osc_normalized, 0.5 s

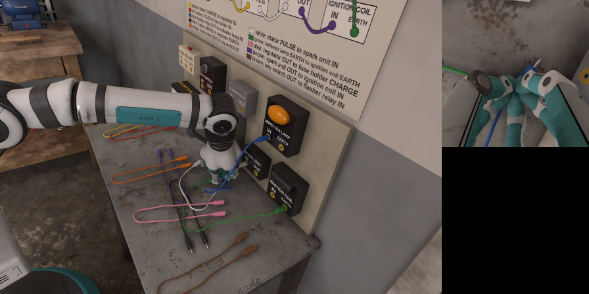R 654 -311 23, 26 17 -95, 70 -71 6, 5, tips 0 -10 145, 10 -3 145, 7 9 145, -5 7 145, -12 -3 144. Base. Camera 216 -711 553, 59 55 -59, 71 -70 5

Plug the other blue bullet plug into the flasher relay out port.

[-0.002, -0.001, 0.007, 0.000, 0.000, 0.000, 0.94, 0.000, -0.014, 0.007, 0.027, -0.011, 0.014, 0.010, 0.018, 0.016, -0.017, 0.019, 0.013, -0.021, -0.010, 0.013, 0.000, 0.000, 0.000]
